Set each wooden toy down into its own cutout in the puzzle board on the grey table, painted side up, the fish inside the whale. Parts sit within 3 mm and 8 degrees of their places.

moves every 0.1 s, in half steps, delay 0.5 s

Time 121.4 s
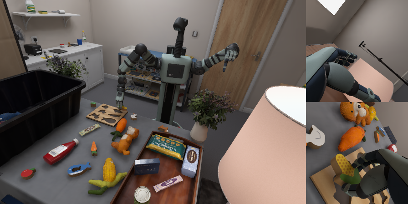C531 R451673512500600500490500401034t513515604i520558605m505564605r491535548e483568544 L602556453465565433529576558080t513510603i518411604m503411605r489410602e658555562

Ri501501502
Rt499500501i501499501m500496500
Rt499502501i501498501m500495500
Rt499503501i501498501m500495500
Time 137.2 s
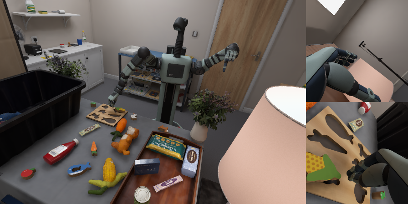C531 R435676518489599502437494422000t512537604i520540605m505543605r491535549e491571539 L602556453465565433529576558080t513510603i518411604m503411605r489410602e658555562

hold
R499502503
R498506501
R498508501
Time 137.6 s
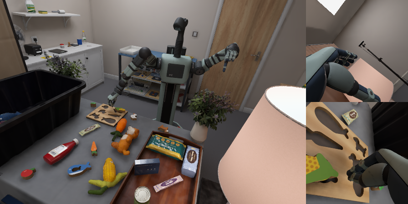C531 R433677520489599503426494433000t512537604i520540605m505543605r491535549e493572538 L602556453465565433529576558080t513510603i518411604m503411605r489410602e658555562

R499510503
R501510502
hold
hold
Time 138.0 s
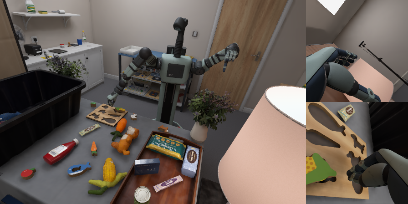C531 R433677521489599504424494435000t512537604i520540605m505543605r491535549e494572538 L602556453465565433529576558080t513510603i518411604m503411605r489410602e658555562

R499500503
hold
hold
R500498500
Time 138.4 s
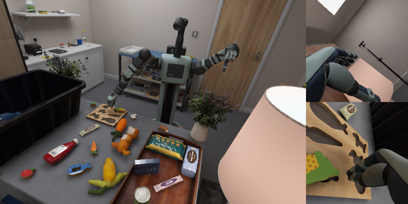C531 R433679521489599504424495435000t512537604i520540605m505543605r491535549e493574537 L602556453465565433529576558080t513510603i518411604m503411605r489410602e658555562

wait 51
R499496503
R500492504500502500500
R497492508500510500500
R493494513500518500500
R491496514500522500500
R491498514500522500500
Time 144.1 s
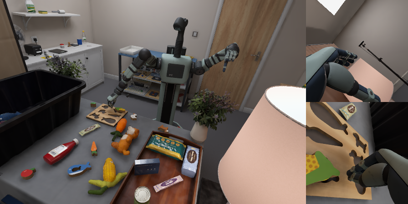C531 R433679520489599504425494435000t512537604i520540605m505543605r491535549e493574537 L602556453465565433529576558080t513510603i518411604m503411605r489410602e658555562

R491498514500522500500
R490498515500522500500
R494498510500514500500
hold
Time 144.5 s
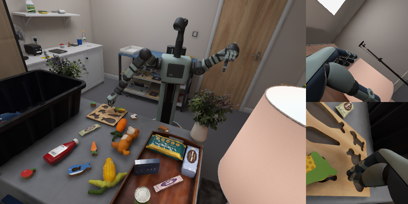C531 R432678522490599505420495440000t512537604i520540605m505543605r491535549e494573537 L602556453465565433529576558080t513510603i518411604m503411605r489410602e658555562

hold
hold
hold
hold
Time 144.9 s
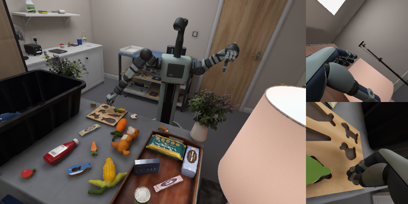C531 R430678524491599506412495453000t512537604i520540605m505543605r491535549e495574537 L602556453465565433529576558080t513510603i518411604m503411605r489410602e658555562

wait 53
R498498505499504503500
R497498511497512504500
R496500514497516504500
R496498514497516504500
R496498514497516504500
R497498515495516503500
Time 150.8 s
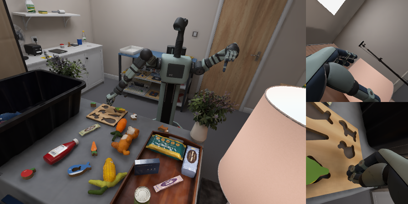C531 R430678525490599506410494456000t512537604i520540605m505543605r491535549e496574536 L602556453465565433529576558080t513510603i518411604m503411605r489410602e658555562

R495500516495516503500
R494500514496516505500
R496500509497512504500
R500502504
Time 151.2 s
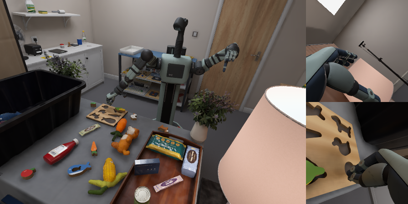C531 R429678527489599506407491465000t512537604i520540605m505543605r491535549e497575536 L602556453465565433529576558080t513510603i518411604m503411605r489410602e658555562

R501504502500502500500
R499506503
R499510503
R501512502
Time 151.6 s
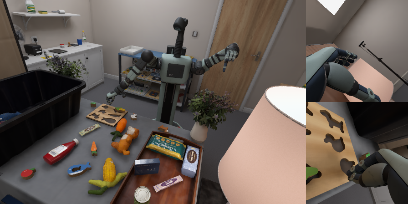C531 R428678530487599504404488477000t512537604i520540605m505543605r491535549e497576535 L602556453465565433529576558080t513510603i518411604m503411605r489410602e658555562

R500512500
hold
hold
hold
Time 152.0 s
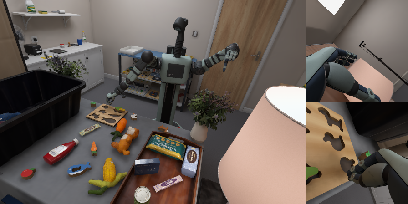C531 R428679530486599504403488478000t512537604i520540605m505543605r491535549e498577535 L602556453465565433529576558080t513510603i518411604m503411605r489410602e658555562

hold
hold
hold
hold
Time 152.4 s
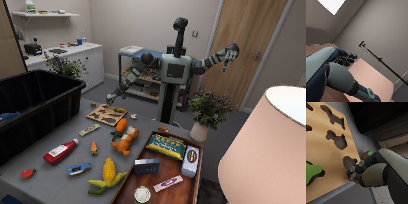C531 R428681530487599504403488478000t512537604i520540605m505543605r491535549e497579534 L602556453465565433529576558080t513510603i518411604m503411605r489410602e658555562

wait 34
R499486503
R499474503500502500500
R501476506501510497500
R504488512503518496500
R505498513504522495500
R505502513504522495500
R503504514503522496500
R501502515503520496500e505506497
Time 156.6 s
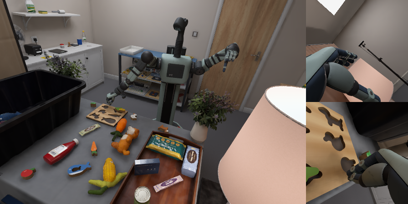C531 R428678530487599504403488479000t512537604i520540605m505543605r491535549e498577535 L602556453465565433529576558080t513510603i518411604m503411605r489410602e658555562

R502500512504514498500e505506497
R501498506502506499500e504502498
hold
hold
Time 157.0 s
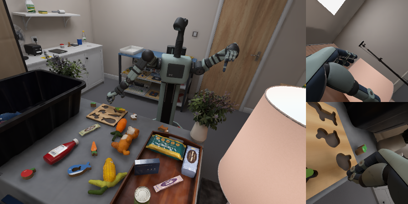C531 R429677532491599508401491493000t512537604i520540605m505543605r491535549e498575535 L602556453465565433529576558080t513510603i518411604m503411605r489410602e658555562

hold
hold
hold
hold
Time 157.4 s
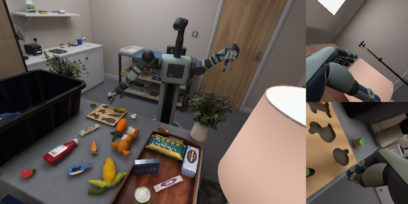C531 R429678534493599511400493503000t512537604i520540605m505543605r491535549e499575535 L602556453465565433529576558080t513510603i518411604m503411605r489410602e658555562

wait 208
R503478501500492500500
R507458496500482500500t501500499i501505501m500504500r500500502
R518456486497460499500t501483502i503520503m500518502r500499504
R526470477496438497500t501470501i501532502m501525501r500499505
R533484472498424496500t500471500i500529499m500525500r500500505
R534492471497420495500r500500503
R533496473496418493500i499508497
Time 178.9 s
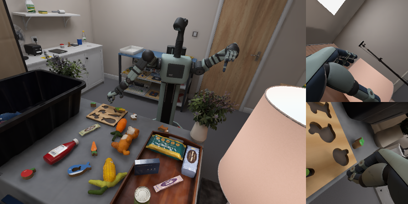C531 R429675534493599511400493499000t512537604i520541605m505543605r491535549e500572537 L602556453465565433529576559080t513510603i518411604m503411605r489410602e658555562

R532496474496418493500
R529496473498418492500
R530496471500418491500
R530496471500418491500
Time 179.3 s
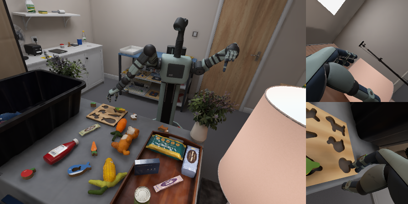C531 R434670530491599506408494462041t513513606i521566609m506567606r491534554e500566540 L602556453465565433529576558080t513510603i518411604m503411605r489410602e658555562

R530496471501420493500
R527496474502432495500
R521496480503446496500
R514496488501466497500
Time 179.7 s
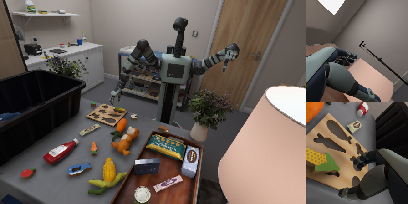C531 R442669522495600500450497414057t512505605i520574606m505574606r491534555e482560551 L602556453465565433529576558080t513510603i518411604m503411605r489410602e658555562

R506498495499484498500
hold
R501500502
R502500504500500500500
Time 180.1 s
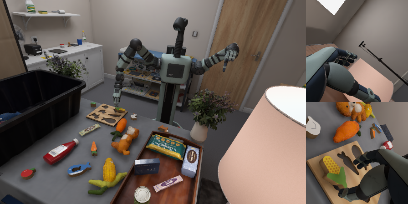C531 R447668517499600499495499400057t512505605i520574606m505574606r491534555e474562554 L602556453465565433529576558080t513510603i518411604m503411605r489410602e658555562

hold
R501498502
hold
hold
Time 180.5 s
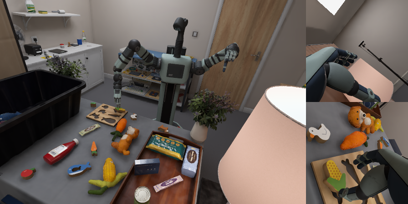C531 R449668515500600499511499401057t512505605i520574606m505574606r491534555e472563554 L602556453465565433529576558080t513510603i518411604m503411605r489410602e658555562

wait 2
R501496502
hold
R501498502
hold
R501512502
R502534499501500502500
R502546499
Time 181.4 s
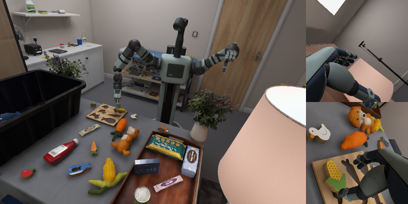C531 R449668515500600499511499401057t512505605i520574606m505574606r491534555e472563554 L602556453465565433529576558080t513510603i518411604m503411605r489410602e658555562

R500544500e491538478
R501534502t500504500i500499500m500497500
R502524504t500505500i500497500m500495500
R502514504t500505500
R501510502i500497500
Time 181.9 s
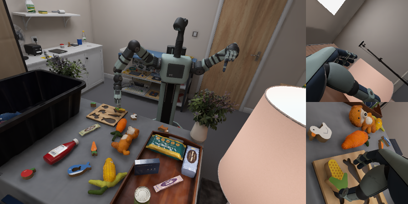C531 R449671515500600500511500401057t512505605i520574606m505574606r491534555e471565553 L602556453465565433529576558080t513510603i518411604m503411605r489410602e658555562

Ri500497500
Rt500502500i500500499m500498500
Rt501507500i500498500m500496499r500500499
Rt500502500i500498500m500497500r500500501
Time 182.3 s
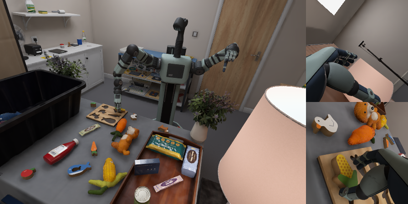C531 R449679515500600500511500401052t512507605i520573606m505571606r491534555e469572550 L602556453465565433529576558080t513510603i518411604m503411605r489410602e658555562

Rt500504500i500495500m500495500
Rt500499500i500495500m500499500r500500501
Ri500495500
Ri500495500m500501500
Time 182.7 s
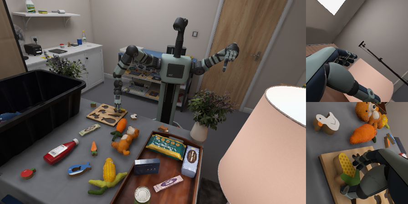C531 R449681515500600500511500401046t512510605i520570606m505569606r491534555e469573549 L602556453465565433529576558080t513510603i518411604m503411605r489410602e658555562

Ri500495500
Ri500495500
Ri500494500
Ri500499500m500499500
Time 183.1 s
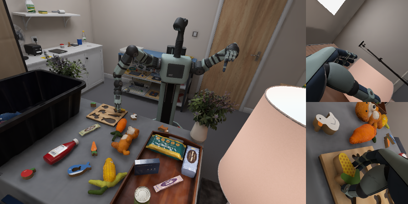C531 R449680515500600500511500401040t513513605i520566605m505566606r491534556e469573549 L602556453465565433529576558080t513510603i518411604m503411605r489410602e658555562

R499486503t500506499i499498499m500497499r500500499
R497460504t501512499i499496499m500495499r500500497
R490446503500514500500t501514498i499494498m500494498
R480454504500538500500
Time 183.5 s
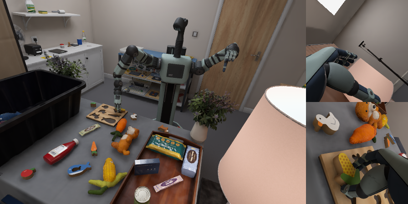C531 R449680515500600500511500401039t513512605i520560606m505566606r491534556e469573549 L602556453465565433529576558080t513510603i518411604m503411605r489410602e658555562

R477486503499544498500i499493499m500494499r500500498
R484528499499532498500t500509499i500494499m500495500r500500498
R491548500500516500500r500500498
R496536500500506500500m500495499r500500498
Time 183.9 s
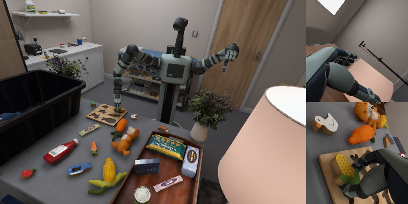C531 R449676515500600500510500401035t513514604i520559605m505565605r491534554e471568551 L602556453465565433529576558080t513510603i518411604m503411605r489410602e658555562

R498516501t501509499r500500498
R501504502
Rm500496499r500501498
R503498501
